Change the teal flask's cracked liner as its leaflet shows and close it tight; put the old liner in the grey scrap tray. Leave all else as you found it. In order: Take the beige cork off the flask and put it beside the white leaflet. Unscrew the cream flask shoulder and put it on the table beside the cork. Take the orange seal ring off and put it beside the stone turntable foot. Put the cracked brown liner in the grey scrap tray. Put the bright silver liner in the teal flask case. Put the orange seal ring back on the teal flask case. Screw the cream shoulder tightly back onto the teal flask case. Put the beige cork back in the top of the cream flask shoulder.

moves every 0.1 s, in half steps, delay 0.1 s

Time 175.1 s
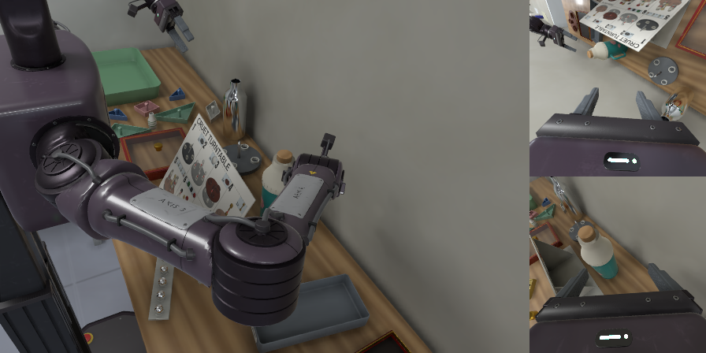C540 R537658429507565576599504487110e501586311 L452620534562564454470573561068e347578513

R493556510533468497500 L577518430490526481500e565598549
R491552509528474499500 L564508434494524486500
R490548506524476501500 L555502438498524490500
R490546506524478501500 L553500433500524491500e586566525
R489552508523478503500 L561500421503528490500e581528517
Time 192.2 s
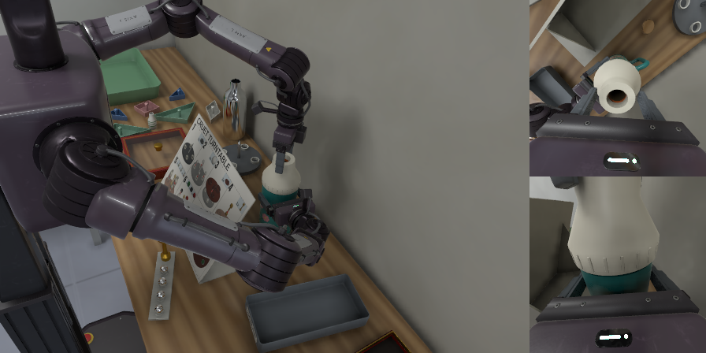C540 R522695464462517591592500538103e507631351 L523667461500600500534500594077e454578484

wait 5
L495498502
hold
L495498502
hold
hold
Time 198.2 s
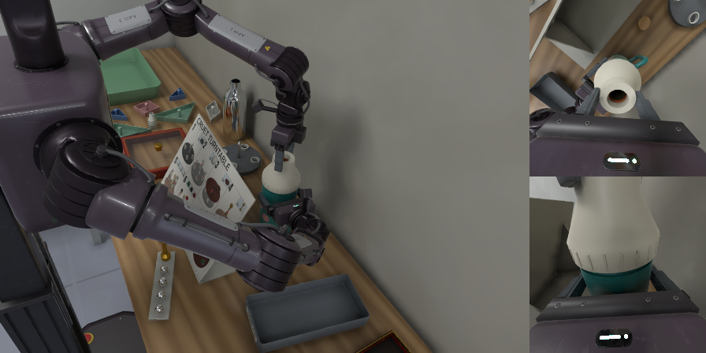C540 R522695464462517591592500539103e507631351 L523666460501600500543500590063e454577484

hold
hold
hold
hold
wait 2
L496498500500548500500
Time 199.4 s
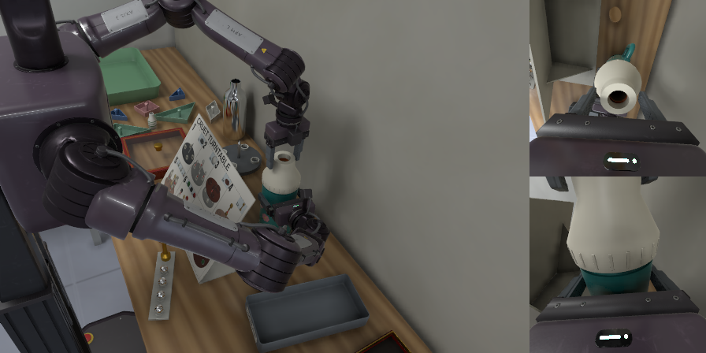C540 R522695464462517591592500538103e507631351 L523666461500600500591500542077e453571481

L496500500500610500500e503498490
L496498500500610500500e505508498
L497498501500610500500e505508498
L497500501500610500500e505506496
L496500500500610500500e505508496
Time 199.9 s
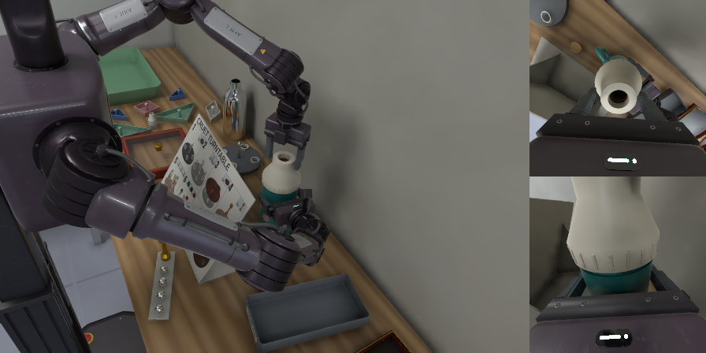C540 R522695464462517591592500538103e507631351 L523666461500600500580500441077e453568480

L496498500500610500500e503506495
L497498501498610499500e503502495
L497498501498610499500e505504494
L496498500500610500500e505506494
L496500500500610500500e505508494
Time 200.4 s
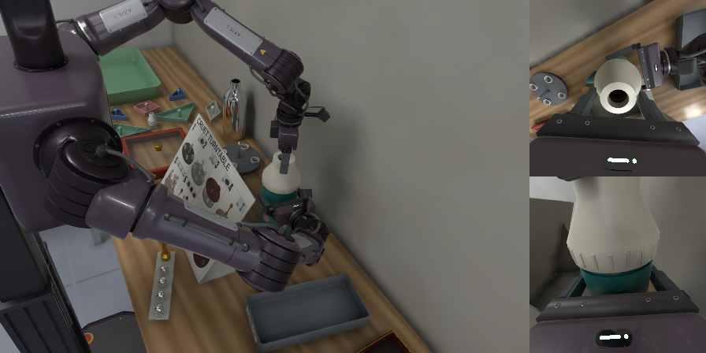C540 R522695464462517591592500538103e507631351 L523666461500600500497500400077e453568479

L497500501500610500500e505508496
L496498503500610500500e505506496
L495498502500610500500e505504496
L495498502500602500460e503502495
L497498501500562500460
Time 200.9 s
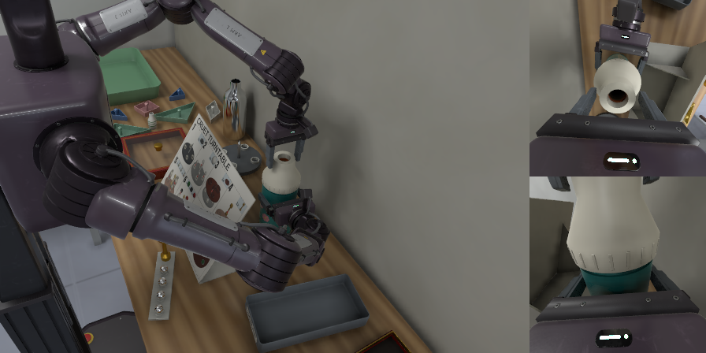C540 R522695464462517591592500538103e507631351 L523666461499600500411499454077e453568479

L497498501500520500460
L497498501498502499460
L496500500498500499460
L496500500500500500490
L496500500500496500490
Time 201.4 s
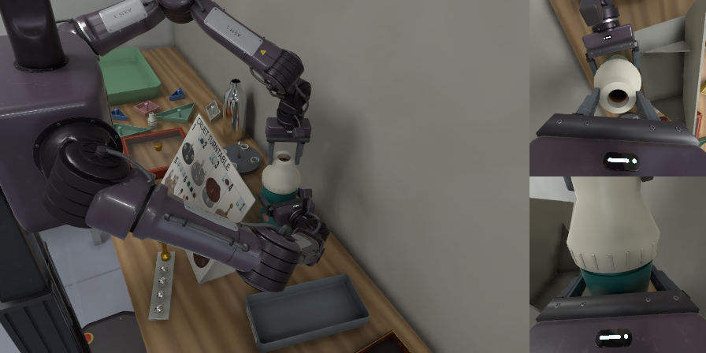C540 R522695464462517591592500538103e507631351 L523666461500600500400500491063e453568479

L496498500500476500490
L496498500500450500500
L496498500500422500500
L496498500500400500500
L496498500500392500500
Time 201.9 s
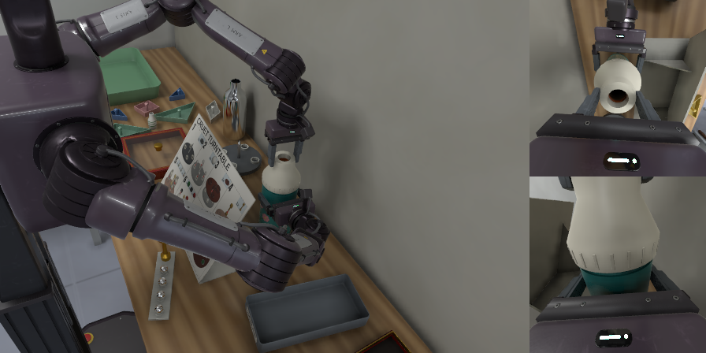C540 R522695463462517591592500538103e507631351 L523666461499600500410499456063e453570480

L496498500501390498500
L496498500501390498500e505524507
L497498501501390498500e504514502
L496498503500390500500e504508497
L496498503500390500500e503502495
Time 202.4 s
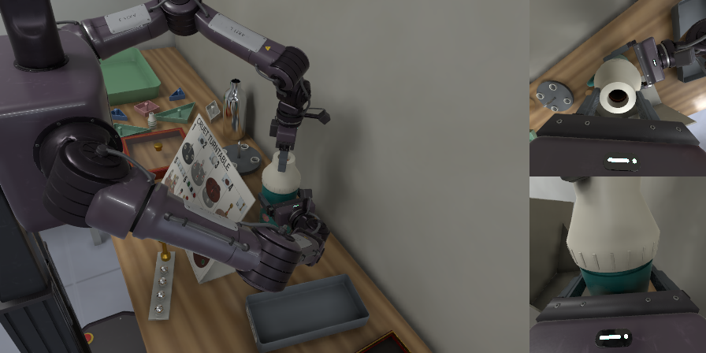C540 R522695464462517591592500538103e507631351 L523666460500600499495499400063e454576484

L496498503500390500500e502502496
L497498501502390501500e504504493
L497498501502390501500e505504491
L495498502502390501500e504504493
L495498502502390501500e503504495
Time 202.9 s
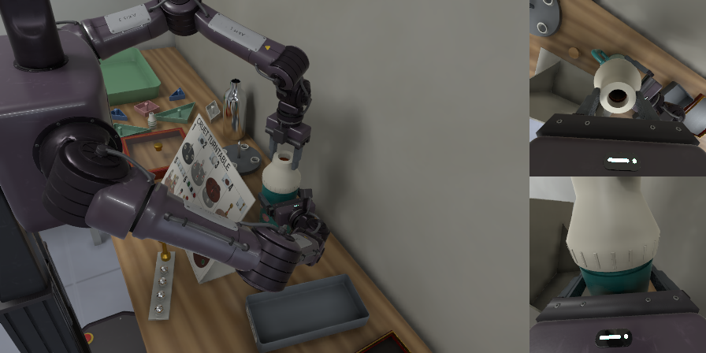C540 R522695464462517591592500538103e507631351 L523666460500600499579500439063e454576484

L496498503502390501500e505502491
L496498503500390500500e506500489
L495498502500390500500e505502491
L495498502502390501500e507508490
L495500502500394500500e504500493
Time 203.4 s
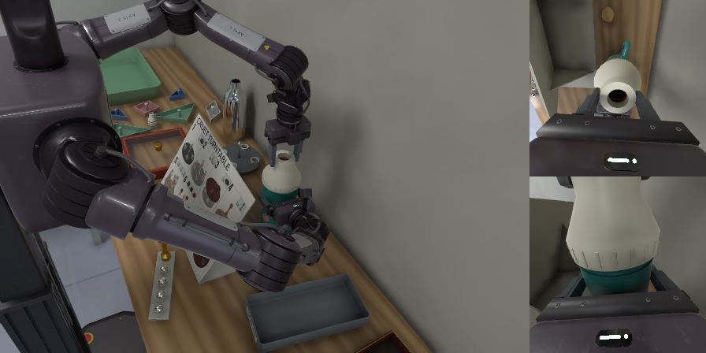C540 R522695464462517591592500538103e507631351 L523665460501600500592499540063e454576484

L494500503500414500500
L494500503500438500500e505506494
L495500502499466502500
hold
hold
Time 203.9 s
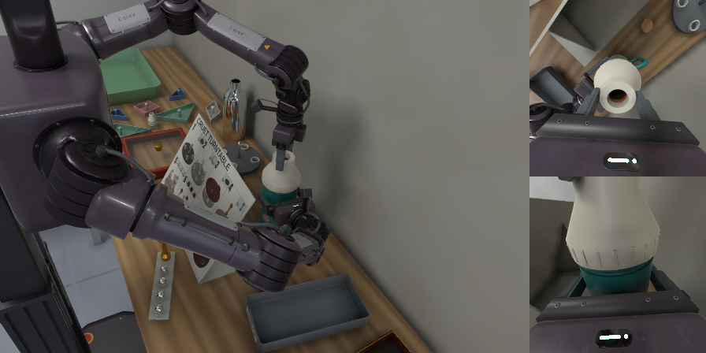C540 R522695464462517591592500538103e507631351 L523665461501600500534500594063e454576484

L495498502502486501500
L495496502502470501500e506502489
L495492502499468502500e502490488
L495486502500474500500
L496478500500486500500
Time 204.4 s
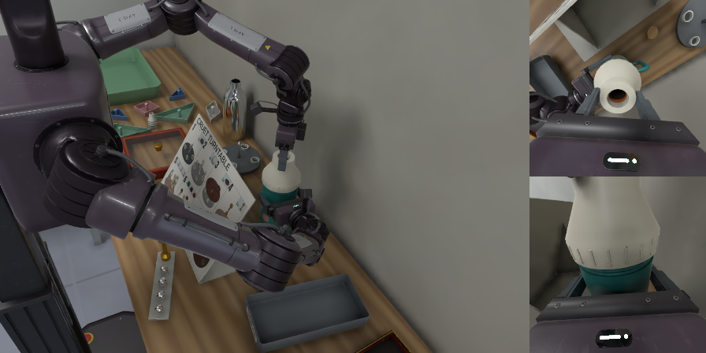C540 R522695464462517591592500538103e507631351 L523665461500600500520500598063e454575483

L496468500500496500500
L496444500e494464481
L496424503e490450477
L495416509e486448475
L493424519500498500500e483456480
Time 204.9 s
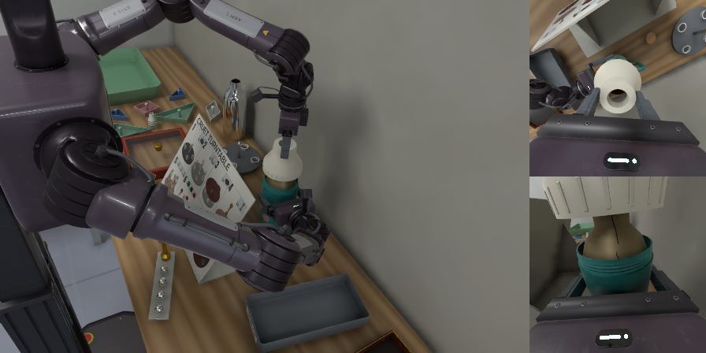C540 R522695464462517591592500538103e507631351 L523652461500600501510500599063e451567481

L487456543500496500500e486478502
L484490570500494500500e487498525
L483514588500492500500e488510536
L481526596500490500500e490518540
L482530596500492500500e489520539
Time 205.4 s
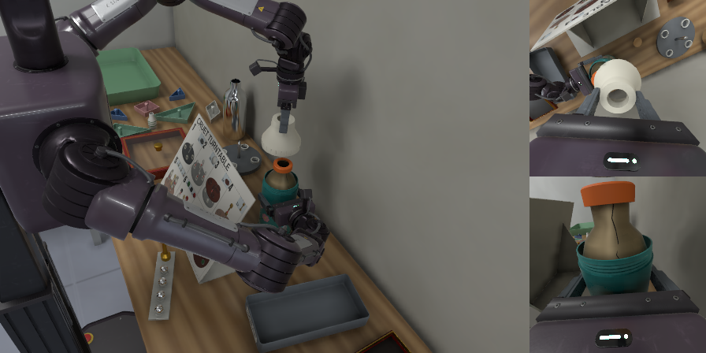C540 R522695463462517591592500538103e507631351 L521644475500600501506500600063e446561485

L480530595500492500500e491528538
L480532591500492500500e493532535
L482538583500492500500e495530527
L486550565501494498500
L490566545501496498500
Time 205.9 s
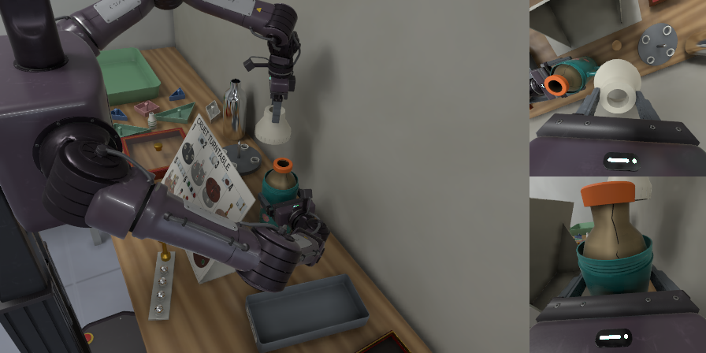C540 R522695463462517591592500538103e507631351 L516653501499600500498500600063e442567497

L495582522e518560514
L496594507e522570509
L496600500e519576507
L496600500
L496600498500500500500
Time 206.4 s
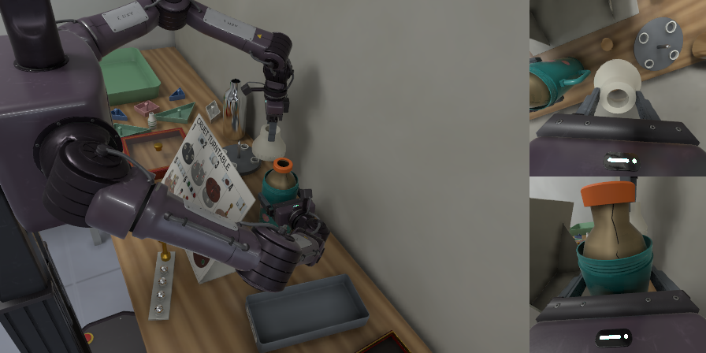C540 R522695464462517591592500538103e507631351 L516677508500600500496500600063e444582502

L495598497
L497598496e520582479
L496592498e519582476
L494572499
L496546500
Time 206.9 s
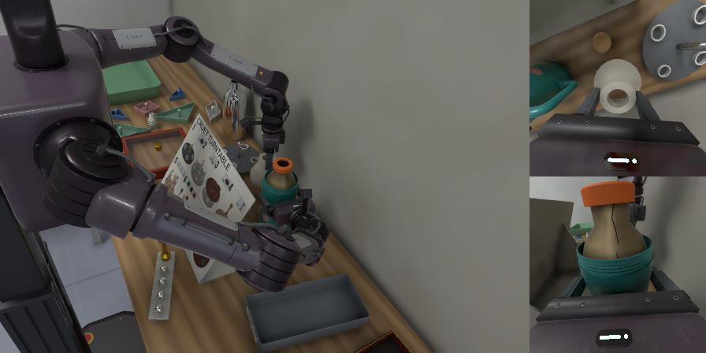C540 R522695464462517591592500538103e507631351 L515706507499600500496500600063e448602499

L496528498
L494516499500500500521
L496506500
hold
hold
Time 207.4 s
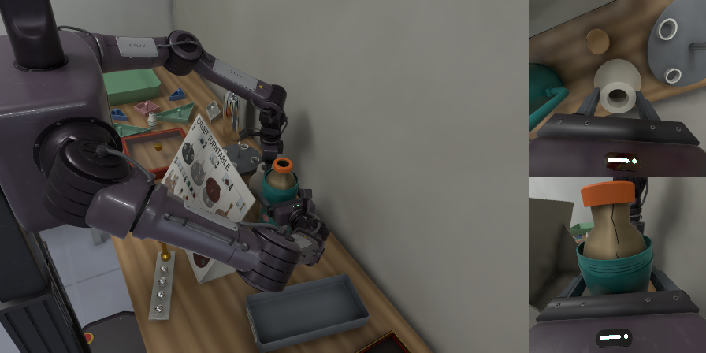C540 R522695464462517591592500538103e507631351 L515714508499600500496500600063e449608496

hold
hold
hold
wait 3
L495498497
hold
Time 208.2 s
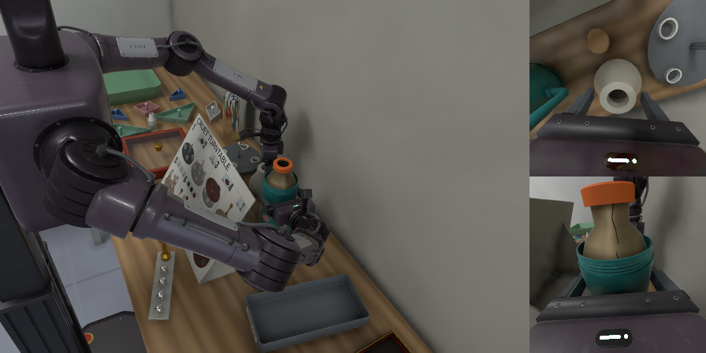C540 R522695464462517591592500538103e507631351 L515714507499600500496500600084e450608496

hold
hold
L496484500
L496466500
L496440500
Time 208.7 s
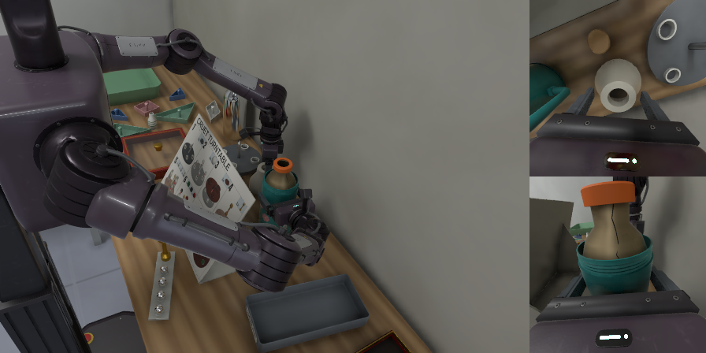C540 R522695464462517591592500538103e507631351 L515712507499600500496500600084e449607497

L494416499
L495396493500502500500
L495390484500506500492e490434511
L500394470500514500500e497436496
L502404456500520500500e506446485
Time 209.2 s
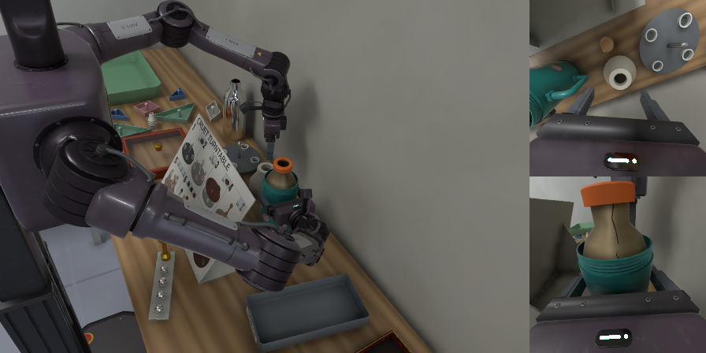C540 R522695464462517591592500538103e507631351 L515686505500600500500500600084e445592503

L508414437500528500500
L511424422500536500500
L513434410499544502500
L514438399499550502500e527458444
L515440393500552500500e525448434
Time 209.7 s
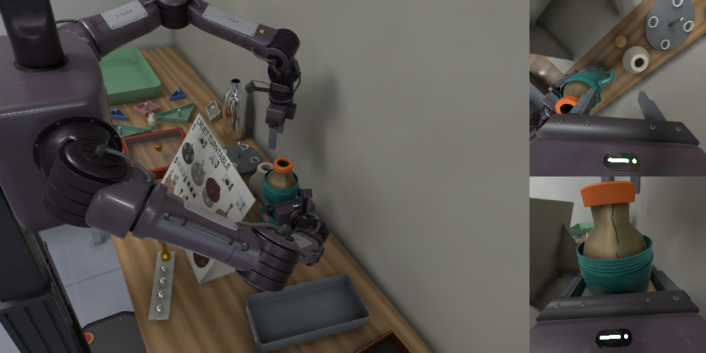C540 R522695464462517591592500538103e507631351 L519664484500600500534500594076e446578498

L514446395500550500500e525458430
L511476413500540500500e525486443
L508512437498530499500e523508460
L503544468498518499500
L497560492
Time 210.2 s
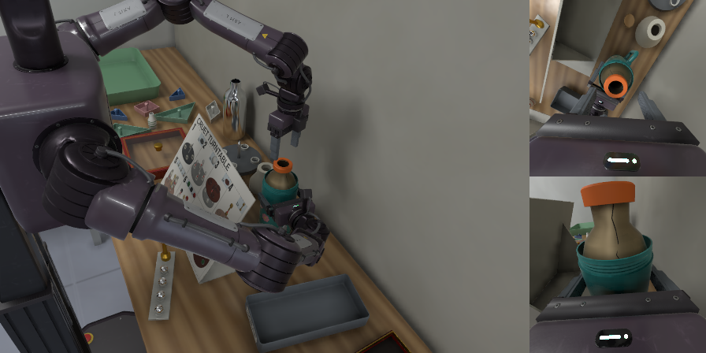C540 R522695463462517591592500538103e507631351 L523659461500600500567500574076e452569483

L496550503
L496532503
L497514501
hold
L496498500
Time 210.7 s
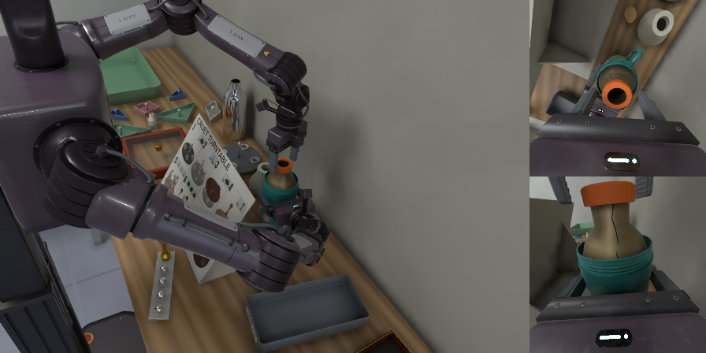C540 R522695463462517591592500538103e507631351 L523669461501600500568500574076e454576483

hold
hold
hold
L496500503
L498500504
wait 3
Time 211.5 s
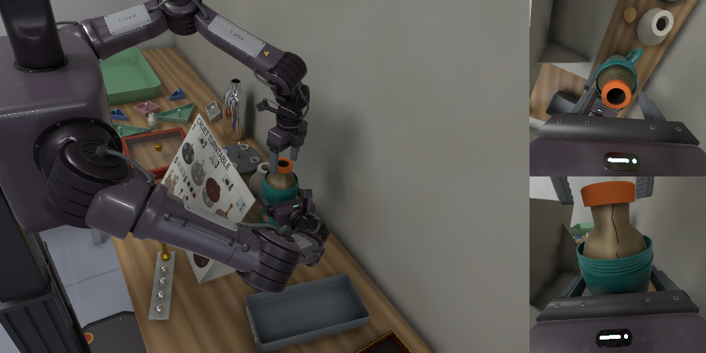C540 R522695463462517591592500538103e507631351 L523669461501600500567500574076e454576483

L494498499499500502500
L492500498499500502460
L492500498500500500460
L494498499500500500460
L497498501
L497500501500500500460
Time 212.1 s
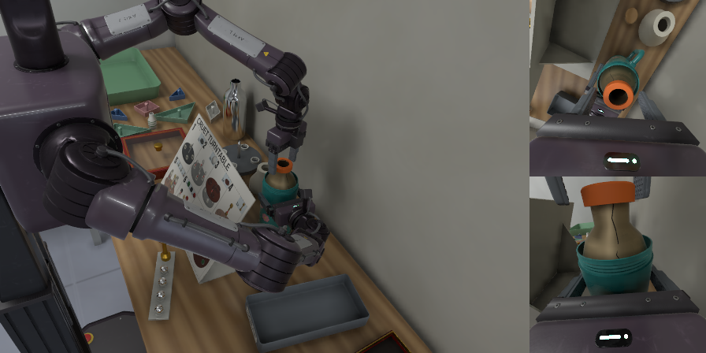C540 R522695464462517591592500538103e507631351 L523669460500600500567500574072e454576483

L496500500500500500460
L496498500500500500490
L496498500500500500490
L497498501500500500490
L497488501
L495474502
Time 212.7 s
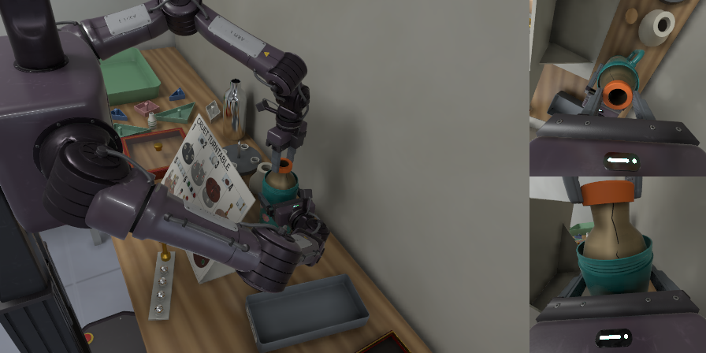C540 R522695463462516591592500538103e507631351 L523669460499600500567501574052e454576483

L494444503
L490426511500506500500
L473460535500526500500
L454508562500544500500
L446534578500554500500
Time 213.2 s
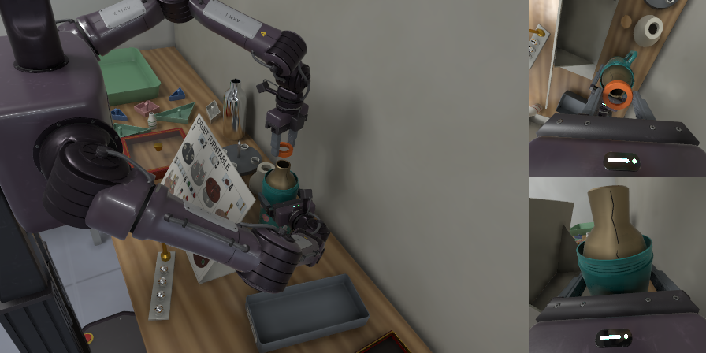C540 R522695463462517591592500538103e507631351 L520657464500600500574500567052e450569486

L442542585500556500500
L441544582500558500500
L442544581500558500500e459518558
L443542579500558500500e457536561
L442542581500558500500e453542559
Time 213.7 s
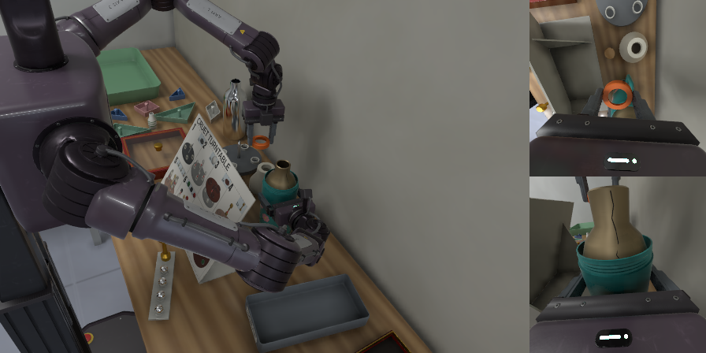C540 R522695463462517591592500538103e507631351 L507667484500600500597500524052e438570503

L444540581500558500500e454538550
L444540581500558500500e455538544
L443542579500558500500e453536539
L443540579500560500500e453536534
L443540579503560499500e452542531
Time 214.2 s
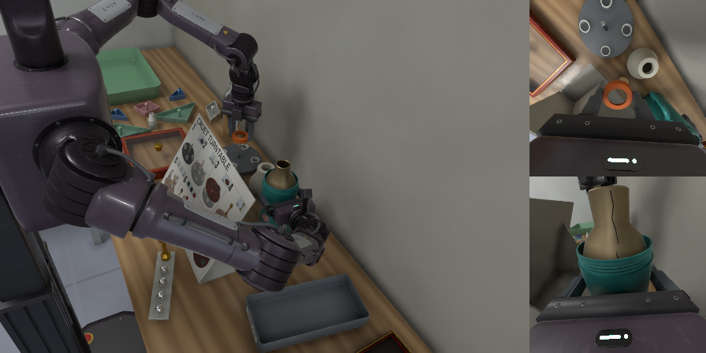C540 R522695464462517591592500538103e507631351 L490681509500600500593500464052e423580518

L443542579503558499500e455538526
L443542579500558500500e460534520
L443542579500560500500e465534516
L443542579500560500500e467532512
Re501500512 L445542580501558498500e470532509
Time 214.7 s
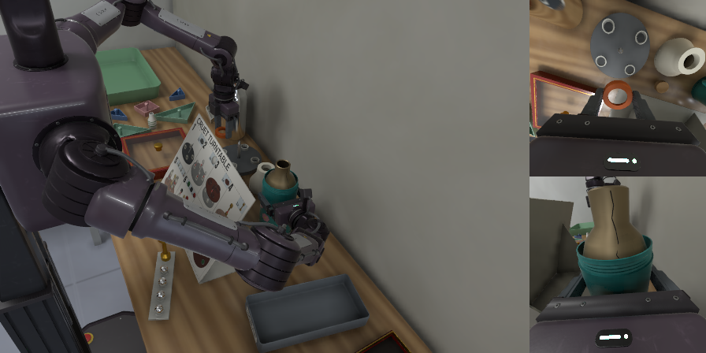C540 R522695464462517591592500538103e507631351 L475693532500600500558500419052e409590525

L444542577500558500500e478530509
L447542576500558500500e488530505
L452550567501552498500e495534502
L461558554501542498500e509538500
L476576533502526501500e527552491
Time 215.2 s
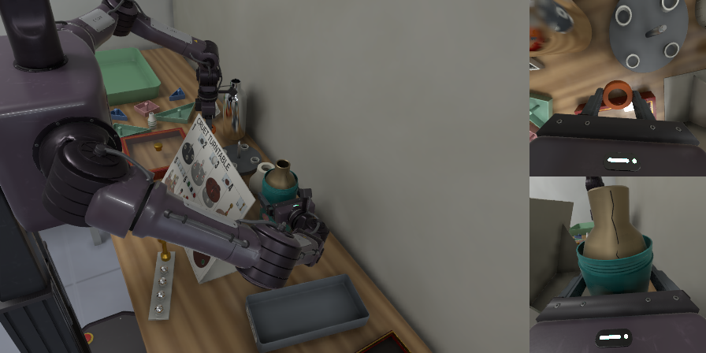C540 R522695464462517591592500538103e507631352 L460706554500600499508499400052e401598527

L493588510e540556485
L499576497e538546484
L500552496e527538487
L497530496501500498500e518526491
L497518496501502498524
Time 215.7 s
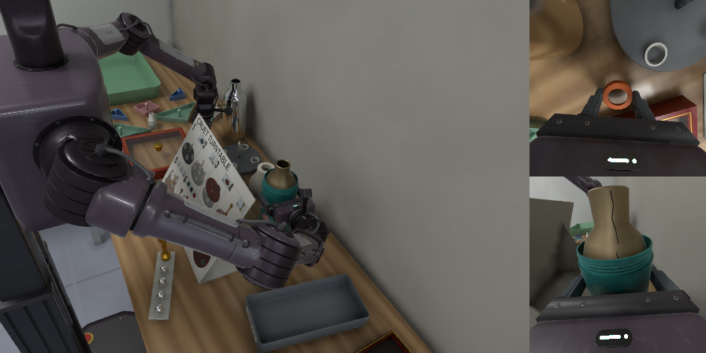C540 R522695464462517591592500538103e507631352 L457727559499600500497500400052e408610525

L499508497
hold
hold
hold
hold
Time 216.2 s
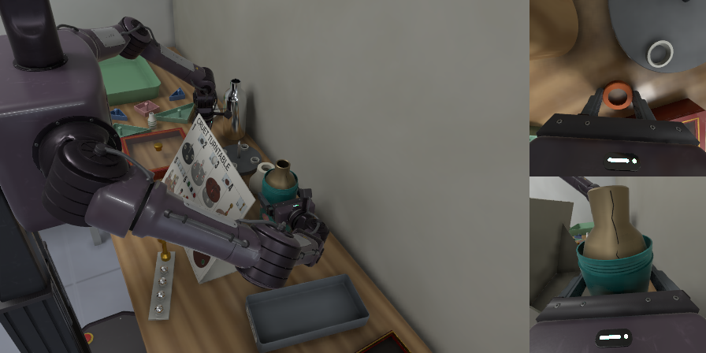C540 R522695464462517591592500538103e507631352 L457730559500600500496500400052e409612524

hold
hold
hold
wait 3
L501496494
hold
